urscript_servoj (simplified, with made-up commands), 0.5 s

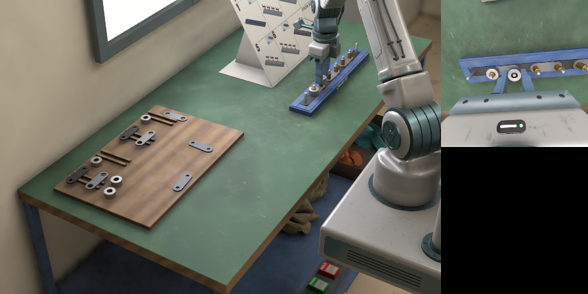R joints 36 39 -11 96 9 46 -52, 446 -380 57, -1 0 -100, -1 -100 0, 28. Torso joints 494. Base. Camera -254 1257 1058, 44 -69 -58, -85 -53 -2
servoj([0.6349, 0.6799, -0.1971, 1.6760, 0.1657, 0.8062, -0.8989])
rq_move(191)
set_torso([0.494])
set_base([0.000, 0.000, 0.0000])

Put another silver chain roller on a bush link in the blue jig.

servoj([0.6371, 0.7003, -0.1920, 1.6830, 0.1700, 0.7784, -0.9012])
rq_move(216)
set_base([0.000, 0.000, 0.0004])
